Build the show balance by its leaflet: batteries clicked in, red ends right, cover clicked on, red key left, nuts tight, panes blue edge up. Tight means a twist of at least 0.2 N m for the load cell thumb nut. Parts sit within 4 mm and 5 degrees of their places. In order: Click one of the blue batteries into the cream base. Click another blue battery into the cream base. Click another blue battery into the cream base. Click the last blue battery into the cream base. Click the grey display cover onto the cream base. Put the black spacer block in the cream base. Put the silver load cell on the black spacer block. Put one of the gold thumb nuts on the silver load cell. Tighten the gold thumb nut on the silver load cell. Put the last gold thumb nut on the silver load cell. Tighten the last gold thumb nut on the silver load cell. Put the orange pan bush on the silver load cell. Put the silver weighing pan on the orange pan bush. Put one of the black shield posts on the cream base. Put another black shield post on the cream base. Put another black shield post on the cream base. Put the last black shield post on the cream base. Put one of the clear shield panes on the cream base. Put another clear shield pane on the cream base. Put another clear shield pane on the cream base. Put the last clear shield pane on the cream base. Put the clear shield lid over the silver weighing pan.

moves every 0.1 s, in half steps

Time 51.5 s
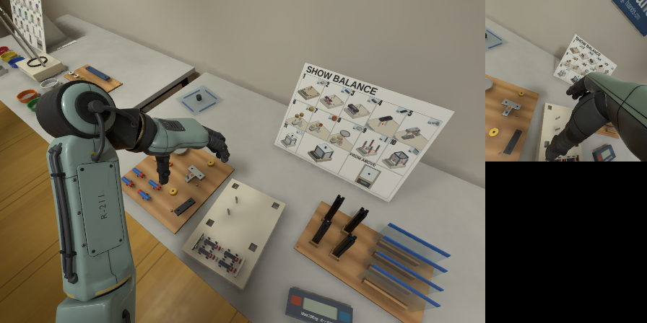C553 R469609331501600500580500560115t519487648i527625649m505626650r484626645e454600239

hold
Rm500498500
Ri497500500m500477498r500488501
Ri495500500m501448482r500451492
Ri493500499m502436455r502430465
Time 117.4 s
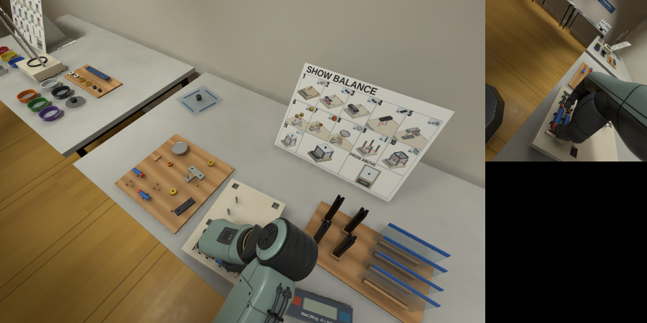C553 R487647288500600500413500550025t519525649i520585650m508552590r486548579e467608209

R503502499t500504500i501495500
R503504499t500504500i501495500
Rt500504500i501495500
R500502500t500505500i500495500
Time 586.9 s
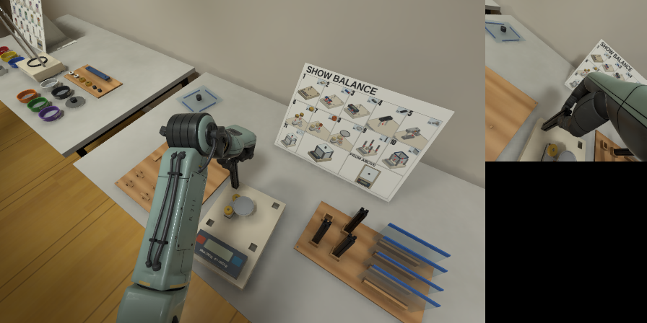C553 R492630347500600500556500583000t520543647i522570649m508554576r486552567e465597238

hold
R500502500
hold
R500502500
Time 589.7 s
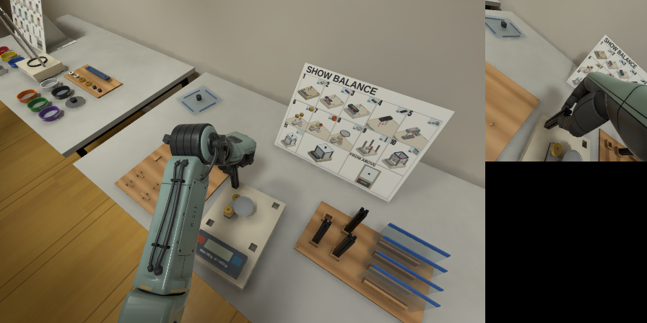C553 R492636347500600500556499583000t520543647i522570649m508554576r486552567e465597237

R500502500
hold
R500504500
hold
R500500500
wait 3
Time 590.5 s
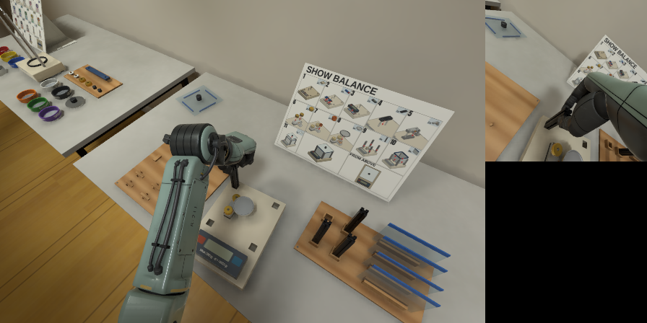C553 R492636347500600500556499583000t520543647i522570649m508554576r486552567e465597237

hold
R500500500
hold
hold
R500502500
hold
R500504500
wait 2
R500506500
hold
R501506498
R501508498
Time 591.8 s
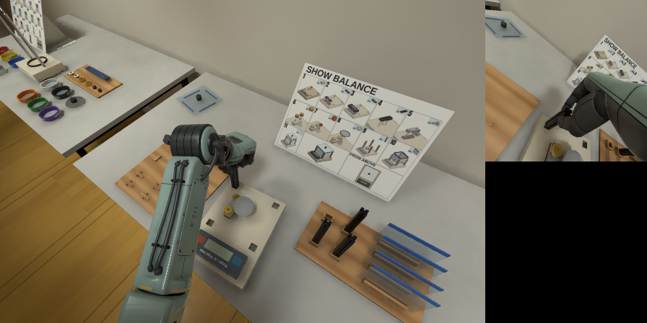C553 R492636347500600501556499583000t519543647i522570649m508554576r486552567e465597237

hold
hold
R500500500
hold
hold
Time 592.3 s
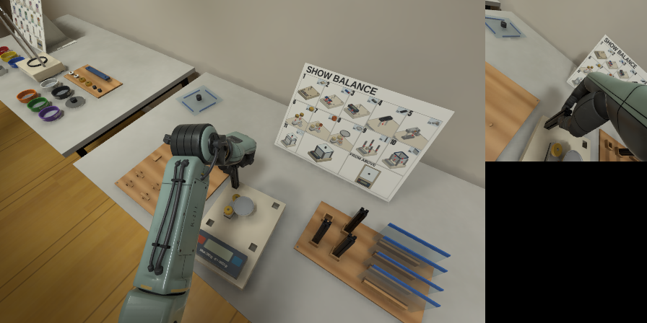C553 R492636348500600500556499583000t519543647i522570649m508554576r486552567e465597237

hold
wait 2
Rt501503499i500497499
Rt500499500i500499500
Ri500501500
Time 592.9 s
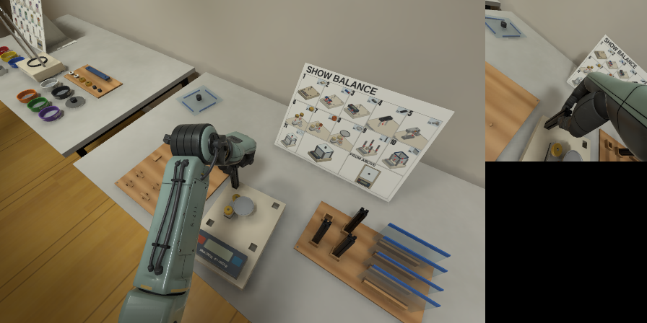C553 R492636347500600500556499583001t519542647i522570649m508554576r486552567e465597237

hold
Rt500499500i500502500
hold
Rt500494500i499505500m500500501r500500501
Rt500490501i499507501m500500502r500498505
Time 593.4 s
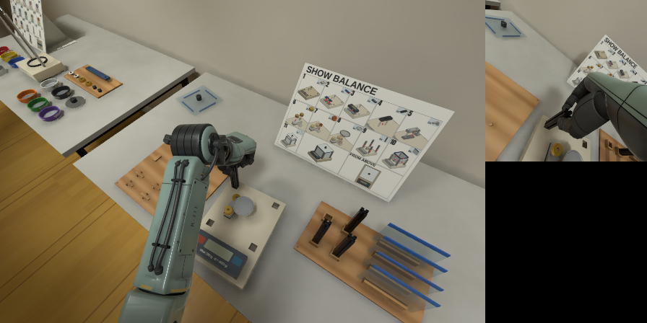C553 R492636347500600500556500583007t519538647i521574649m508554576r486552568e465597237

Rt501488501i499508501m500499509r500499506
Rt500489501m500499506r500499506
Rt500494501i499503500m500497506r501499506
Rt500500501m500498505r501499505
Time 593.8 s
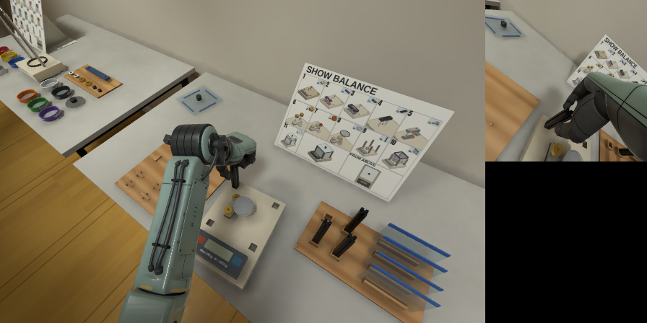C553 R492636347500600500556500583020t519527649i520581650m508551584r486550576e465597237

Rt500503500m500499504r501498505
Rr500499503
Rm500501502
Rt500501500
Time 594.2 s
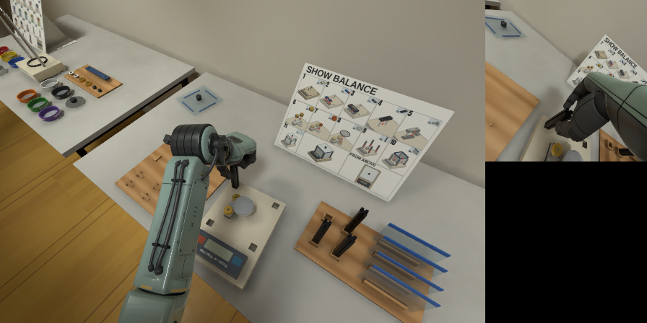C553 R492636347500600500556500583018t520530649i520582650m508551588r487549580e465597237

Rm500501502
R500498500
R498488499m500501501
R498476499
R500460500
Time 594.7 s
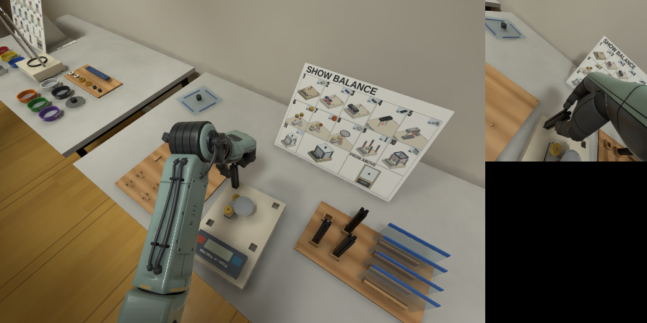C553 R492634347500600500556499583018t520530649i520582650m508552589r487549580e465597237

R507452497
R525462483
R545476467500502500500
R558490454499504502500
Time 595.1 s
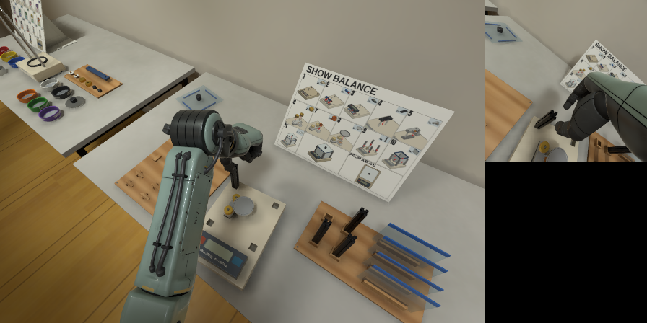C553 R497625344501600501557499582018t520530649i520582650m508552589r487549580e467597237

R566498449
R567500450498504499500
R567500450
R567500450500504500500
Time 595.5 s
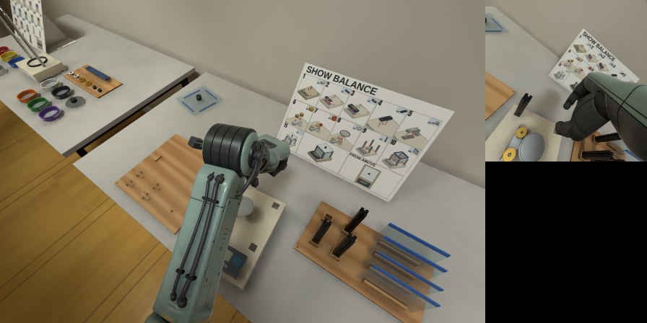C553 R512625332500600500559500581018t520530649i520582650m508552589r487549580e471599230

R568500449
R569502447498502499500
R569500447498504499500
R567502448
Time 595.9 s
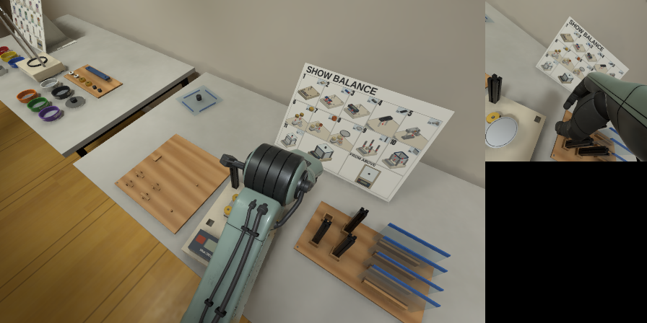C553 R528625321500600500561500579018t520530649i520582650m508552589r487549580e474601225

R567502448498504499500
R568502449
R567502450500504500500
R555506459
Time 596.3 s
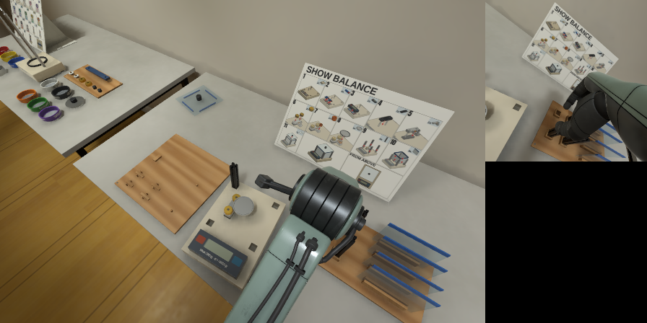C553 R543626309500600500563500578018t520530649i520582650m508552589r487549580e478601221

R540510471
R524514485499502497500
R512518493
hold
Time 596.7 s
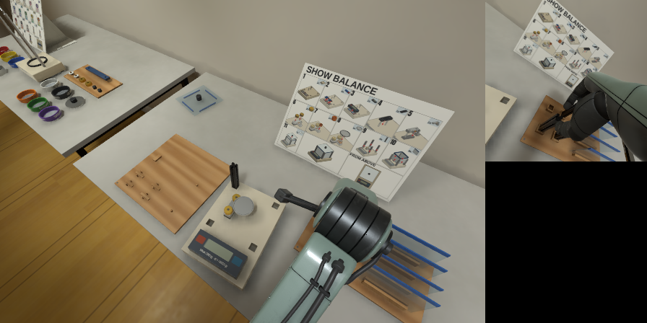C553 R549629305501600500563500577018t520530649i520582650m508552589r487549580e479601219

R500504500
hold
hold
R500504500
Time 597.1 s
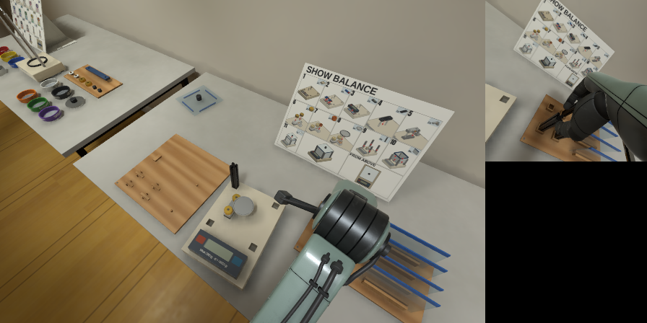C553 R549629305501600500564499577018t520530649i520582650m508552589r487549580e478601219

R500508500
R500512500
R502516501
R502520501
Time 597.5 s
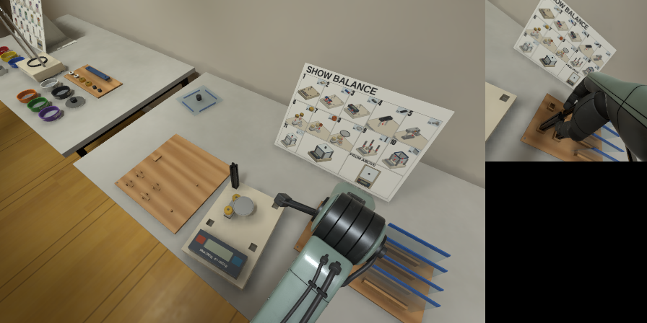C553 R549632305501600500564500577018t520530649i520582650m508552589r487549580e478601219

R500524500
R500522500
R500518500
R500514500
